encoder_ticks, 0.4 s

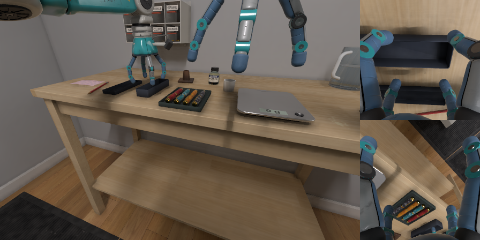R joints 87 14 -51 84 81 -111 -6, 418 29 154, 0 0 -100, 0 100 0, 126, tips 0 -73 123, 72 0 123, 0 72 123, -72 0 123. L joints 77 40 -56 47 -104 91 -117, 632 321 57, 5 -1 -100, -72 -70 -3, 91, tips 0 53 124, 52 0 124, 0 -52 124, -52 0 123. Torso joints 411. Head 20 28. Camera 163 31 175, 83 30 -47, 34 -94 0
3039,2204,1465,3002,2974,786,1976,126,0,-73,123,72,0,123,0,72,123,-72,0,123,2920,2508,1416,2578,864,3085,720,91,0,53,124,52,0,124,0,-52,124,-52,0,123,411,2275,2367

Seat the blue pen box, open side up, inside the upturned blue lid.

3039,2204,1465,3002,2974,786,1976,126,0,-73,123,72,0,123,0,72,123,-72,0,123,2895,2494,1407,2563,858,3050,712,92,0,53,124,52,0,124,0,-51,124,-53,0,123,411,2274,2367
